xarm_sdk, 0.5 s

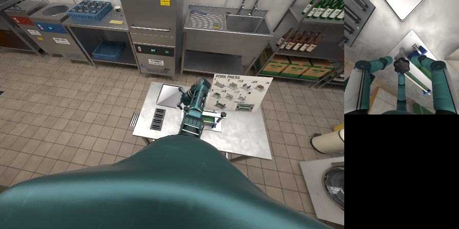R 557 -13 144, -1 1 -100, 26 -97 -1, 48, tips 0 -33 152, 28 16 152, -28 16 152. Base. Camera 95 11 865, 47 8 -88, 17 -99 0
arm.set_servo_cartesian([556.7, -13.3, 143.6, -179.5, 0.3, 15.0])
arm.set_gripper_position(279)
arm.move_thumb(0.0, -32.7, 152.1)
arm.move_index(28.4, 16.4, 152.4)
arm.move_middle(-27.8, 16.1, 152.3)
base.move(0.0, 0.0, 0.0)

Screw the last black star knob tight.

arm.set_servo_cartesian([556.7, -13.3, 143.8, -179.6, 0.4, 14.7])
arm.set_gripper_position(219)
arm.move_thumb(0.0, -27.3, 152.0)
arm.move_index(22.6, 13.4, 152.4)
arm.move_middle(-22.2, 13.2, 152.3)
base.move(-0.1, 0.0, 0.0)
